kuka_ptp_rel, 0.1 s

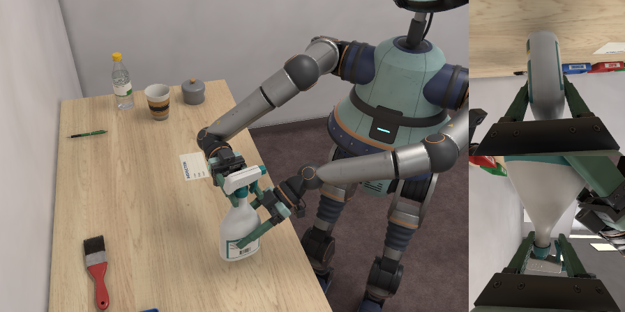R joints 110 -10 139 85 136 104 48, 611 -182 240, 58 81 0, -81 58 -1, 49. L joints 88 -12 -111 56 -137 31 -110, 617 -205 107, 69 -50 -53, 59 81 0, 56. Torso joints 380. Camera 1237 153 969, -66 -39 -65, -51 86 0

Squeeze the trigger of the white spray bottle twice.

R: PTP_REL {A1 0.12, A2 -0.22, A3 -0.14, A4 0.29, A5 0.02, A6 -0.29, A7 -0.10}
R: GRIP(80.0)
L: PTP_REL {A1 0.01, A2 -0.05, A3 -0.03, A4 -0.07, A5 0.10, A6 -0.03, A7 -0.06}
L: GRIP(46.3)
